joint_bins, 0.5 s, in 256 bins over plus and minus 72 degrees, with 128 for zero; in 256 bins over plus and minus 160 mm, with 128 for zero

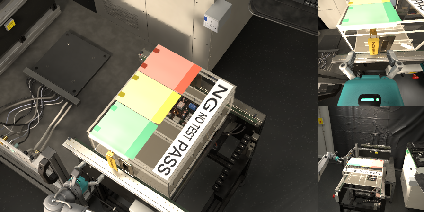R joints -12 277 313 -72 -102 -86, 1094 43 960, -1 -95 -30, -100 1 -1, 70. Torso joints 519. Camera 519 395 2530, 29 -38 -88, -82 -56 -3

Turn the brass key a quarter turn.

128 128 128 127 128 128 254 125
